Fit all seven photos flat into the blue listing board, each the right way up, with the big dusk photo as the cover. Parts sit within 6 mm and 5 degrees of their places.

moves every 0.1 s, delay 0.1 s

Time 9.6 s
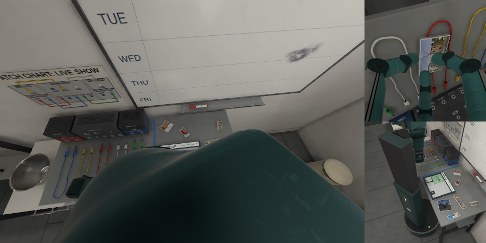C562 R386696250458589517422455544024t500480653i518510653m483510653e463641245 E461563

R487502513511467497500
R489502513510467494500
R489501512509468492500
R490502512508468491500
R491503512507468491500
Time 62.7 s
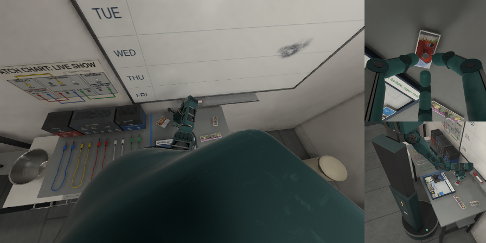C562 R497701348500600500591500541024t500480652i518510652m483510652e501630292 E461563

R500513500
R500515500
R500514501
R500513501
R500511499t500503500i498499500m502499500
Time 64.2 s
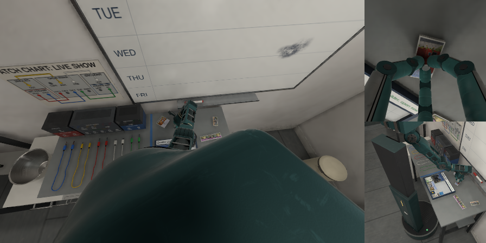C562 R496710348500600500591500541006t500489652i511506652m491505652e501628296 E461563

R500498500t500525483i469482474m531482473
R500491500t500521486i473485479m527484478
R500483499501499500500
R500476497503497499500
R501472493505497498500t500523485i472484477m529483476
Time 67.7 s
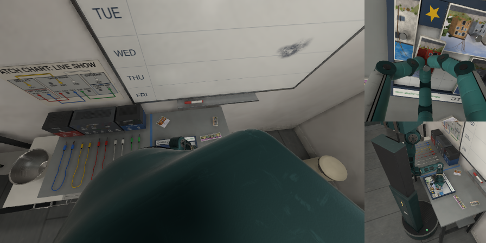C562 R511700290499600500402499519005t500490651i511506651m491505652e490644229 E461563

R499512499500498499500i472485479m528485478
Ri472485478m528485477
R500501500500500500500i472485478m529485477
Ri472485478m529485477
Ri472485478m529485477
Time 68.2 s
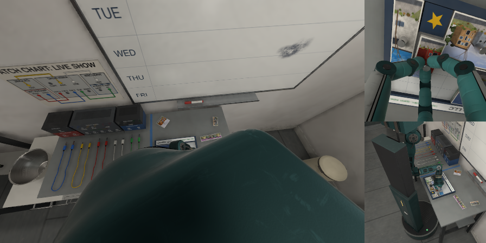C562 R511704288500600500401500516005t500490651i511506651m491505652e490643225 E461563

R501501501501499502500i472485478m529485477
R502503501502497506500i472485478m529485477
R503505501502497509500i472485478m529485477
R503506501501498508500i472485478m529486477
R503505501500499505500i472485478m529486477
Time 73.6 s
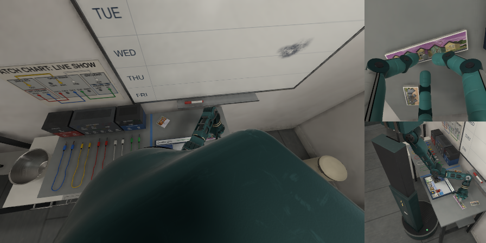C562 R553702329500600500419500559024t500480653i518510653m482510653e510635281 E461563

R499512500
R499512500
R500511499
R500509499t500504500i497498500m503499500
R500505500t500506500i495497500m504497500
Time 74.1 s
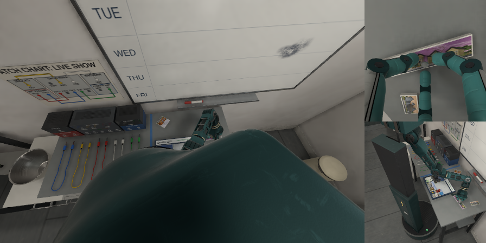C562 R553709329500600500419500559024t500480653i518510653m482510653e510634282 E461563

Rt500506500
R500500501t500506500i495497500m505497500
R500501500t500506500i495497500m505497500
Rt500506500i495497500m505497500
R500501500t500502499i498499499m502499499
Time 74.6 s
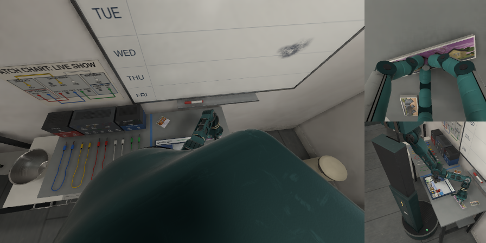C562 R553710329500600500419500559009t500488653i512507653m488507653e510634282 E461563

Rt500513492i483490489m516491489
Rt500524483i470483475m530483475
Rt500532476i462478463m537478464
Rt500530478
R500498500i463479465m536479466
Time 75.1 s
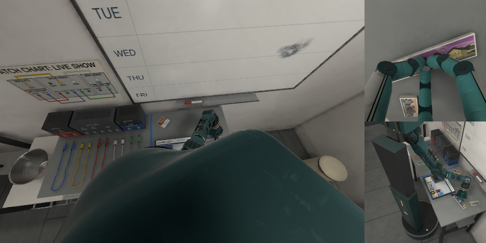C562 R553710329500600500419500559005t500491651i510506652m490506652e510634282 E461563

R500492500
R500484499500502500500
R499478498501509500500
R496474496502515500500
R485472492506515499500
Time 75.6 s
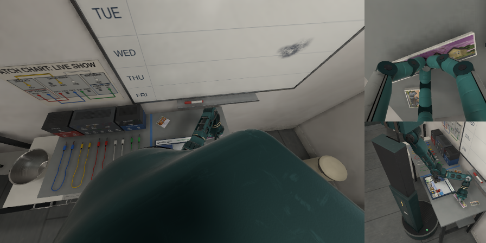C562 R553703328500600501425499566005t500491651i510506652m490506652e510635281 E461563

R473472487510512498500
R472476488516513497500
R478481494523517497500
R484486498525522499500
R489488500525524502500
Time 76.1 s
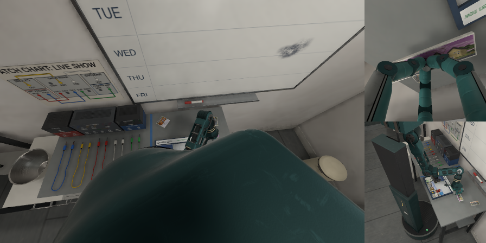C562 R542690325509595529446480582005t500491651i510506652m490506652e502642266 E461563

R492489502523526505500
R493491501521527507500
R493493500519528509500
R492494499517528510500
R492495498515529512500
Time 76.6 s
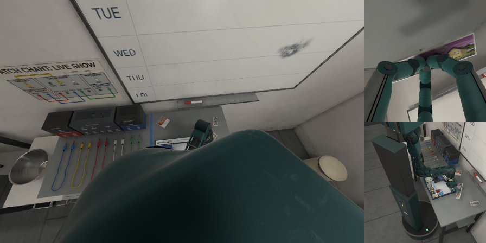C562 R537684326522580556493444582005t500492651i510506652m490506652e495645252 E461563

R493497498513530514500
R494499499510530516500
R494499499508529517500
R493501498506529518500t500528480m537480466
R492502497505530518500i462480464m537480465
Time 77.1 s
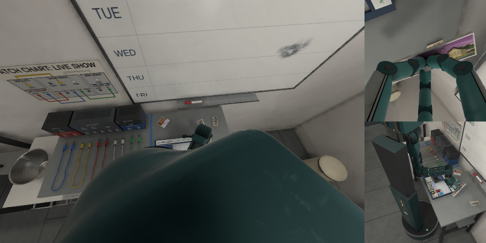C562 R534683325533576556551435557004t500492651i510506652m490506652e493646247 E461563

R492504496502530519500
R492506495500529520500i462480464m537480465
R492508495497528520500i462480464m537480465
R492509495495527520500i462480464m537480465
R491510495492527520500i462480464m537480465
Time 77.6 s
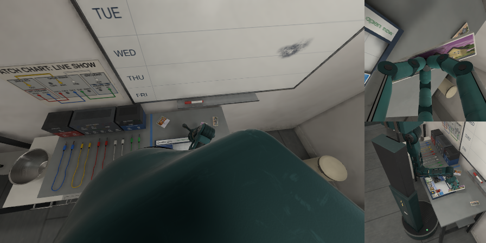C562 R529686323530587538591461517004t500492651i510506652m490506652e494645249 E461563

R490511493490527520500i462480464m537480465
R488511493489527520500i462480464m537480465
R486511492488526519500i462480464m537480465
R478510491487526516500i462480464m537480465
R469510489488526513500i462480464m537480465
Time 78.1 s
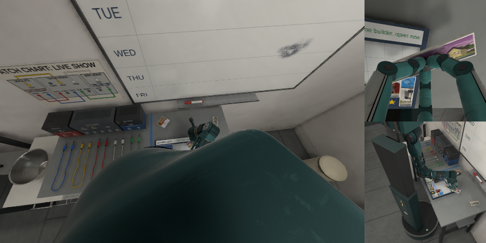C562 R522693318508599509596495473004t500492651i510506652m490506652e498645254 E461563

R463511489493525508500i462480463m537480465
R462513489499524502500i462480463m537480465
R470513490502521499500i462480464m538481465
R480513492502518500500i462480464m538481465
R491512496501512500500i462480464m538481465
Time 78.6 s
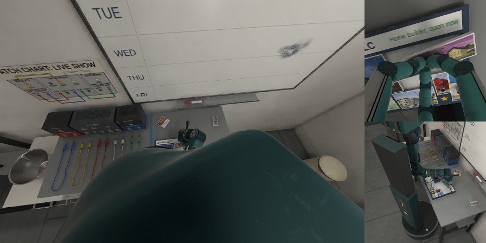C562 R504699313500600500576500435004t500492651i510506652m490506652e491646243 E461563

R497511500t500527481i462480464m538481465
R500507501i462480464m538481465
R500503501i462480464m538481465
Ri462480464m538481465
Ri462480464m538481465
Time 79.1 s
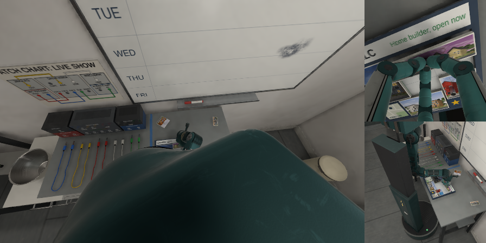C562 R502703312500600500571500429004t500492651i510506652m490506652e489645238 E461563

Ri462481464m538481465
R501501500499501500500i462481464m538481465
R501504501498503500500i461481464m538481465
R501506501i461481464m538481465
R501507500i461481464m538481465
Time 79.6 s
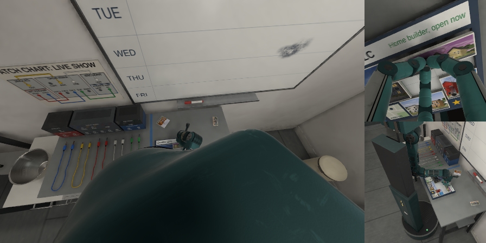C562 R503704312500600499569499428004t500492651i510506652m490506652e489645239 E461563

R501505500i461481463m538481465
Ri461481463m538481465
R501500501i461481463m538481465
R502501500i461481463m538481464
R502501500i461481463m538481464
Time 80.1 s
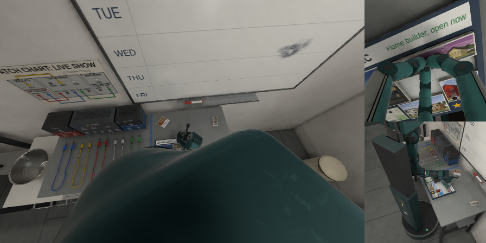C562 R503706313500600499569499428004t500492651i510506652m490506652e490645240 E461563

R501502499500500499500i461481463m538481464
R501503499i461481463m538481464
R500504500500501498500i461481463m538481464
R501503501i461481463m538481464
R501503502i461481463m539481464
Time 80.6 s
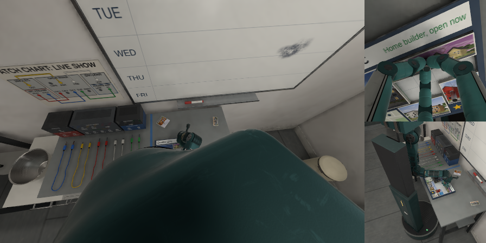C562 R504708313502600499568497427004t500492651i510506652m490506652e490645240 E461563

Ri461481463m539481464
R501500502i461481463m538481465
Rt500526482i461481463m538482465
Ri461481463m539482465
Rt500524484i464482468m536482469
Rt500512494i481491489m519491489
Rt500499500i500500501m501500500
Ri501500500m499500500
Rt500499499i501501499m499501499
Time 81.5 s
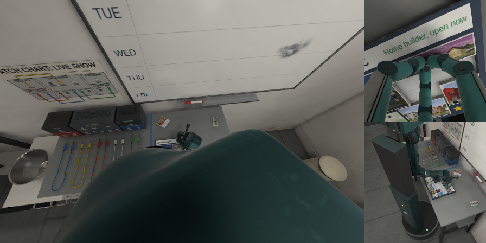C562 R504708313502600499568497427006t500491652i511506653m489506652e490645240 E461563

R501500500t500499499i501501499m499501499
Rt500497499i503502499m498501499
Rt500491500i506503500m494503500
Rt500491501m494504500
Rm497502501
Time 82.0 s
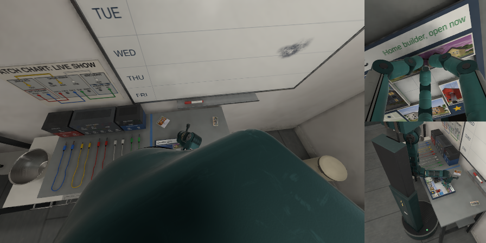C562 R504708313503600499568497427015t500486651i514508652m485509652e490645240 E461563

Rt500498501
R500494500
R500486499
R504480504500501500500
R512479512501504499500
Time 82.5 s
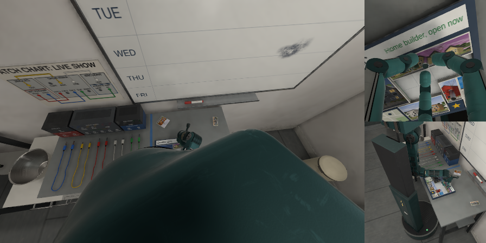C562 R504705313503600499569498427025t500479652i518510652m482510653e490645239 E461563

R525485522503508499500
R538494530504512498500
R546498535505515498500
R548497537506518497500
R549497536507519497500
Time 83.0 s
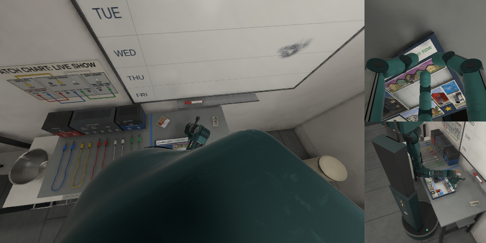C562 R519699325505600504555501417025t500479652i518510652m482510653e495645250 E461563

R549499535508520497500
R548500534508520498500
R547499534508519498500
R544500533508517498500
R541502531507515499500
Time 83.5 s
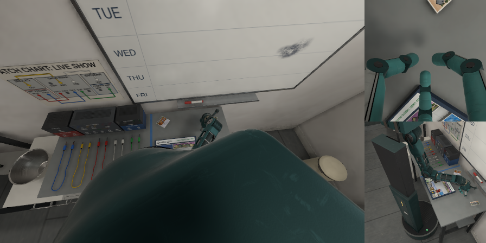C562 R546698344511598514522511403025t500480652i518510652m482510653e506642265 E461563

R534503527505512499500
R527504524504508499500
R519506517503505499500
R513506510502503499500
R507505505
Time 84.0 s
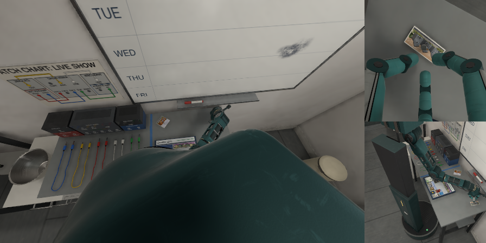C562 R563700358515597519503519402025t500480652i518510652m482510653e516635277 E461563

R503502502501501500500
R500500500
hold
hold
hold
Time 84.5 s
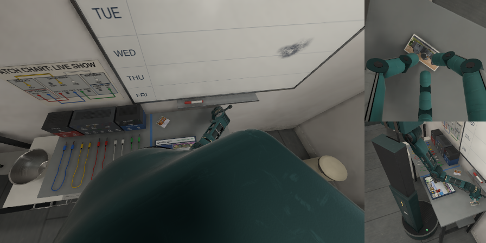C562 R565701359516597520501520402025t500480652i518510652m482510653e517634279 E461563

R500505502
R501511504
R502513504
R502512503
R501511502
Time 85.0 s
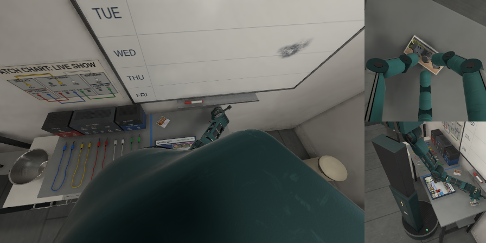C562 R565705361516597520501520402025t500480652i518510652m482510653e519632281 E461563

R501510502t500503500i498499500m503498500
R500506501t500505500i496498500m505497500
R500502500t500505500
R500501500t500505500i496498500m505497500
Rt500505500i496498500m505497500
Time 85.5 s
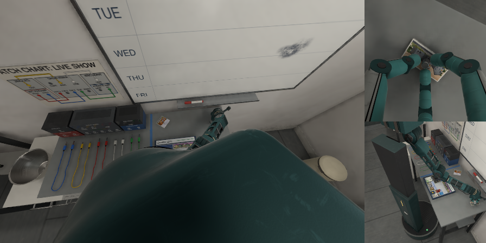C562 R565709361516597520501520402017t500484652i515509652m486508653e521630284 E461563

R500501500t500505500i496498500m505497500
Rt500505500i496498500m505497499
R499501500t500506497i493496496m509495495
Rt500518489i478487484m524486483
Rt500528479i466480469m535480467
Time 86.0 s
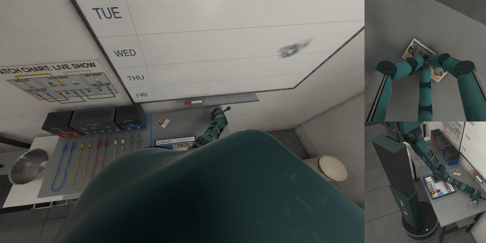C562 R566709362516597520501520402009t500488653i512507653m490506653e521629284 E461563

Rt500531477i464479465m537479463
R500499500t500525483i469482474m531482473
R499493499500499500500t500521487i474485480m526485479
R498486497500497499500
R497481495499491498500
